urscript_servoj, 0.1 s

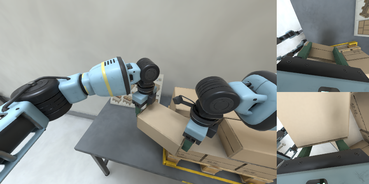R joints 126 46 -92 126 97 -91 29, 398 -177 258, 0 -3 -100, 79 -62 2, 71. L joints 118 7 -84 78 89 -97 123, 529 -9 258, 0 2 -100, 79 -62 -1, 71. Torso joints 397. Base. Camera 205 3 614, 80 3 -60, 4 -100 0
servoj([2.1947, 0.7976, -1.6008, 2.2078, 1.6847, -1.5948, 0.5033]) # right
rq_move(89) # right
servoj([2.0605, 0.1303, -1.4626, 1.3672, 1.5497, -1.6975, 2.1431]) # left
rq_move(92) # left
set_torso([0.397])
set_base([0.000, 0.000, 0.0000])

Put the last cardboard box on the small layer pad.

servoj([2.1900, 0.9083, -1.5833, 2.2008, 1.6885, -1.6045, 0.2137]) # right
rq_move(91) # right
servoj([2.0587, 0.0687, -1.4497, 1.4211, 1.5523, -1.6848, 2.4158]) # left
rq_move(93) # left
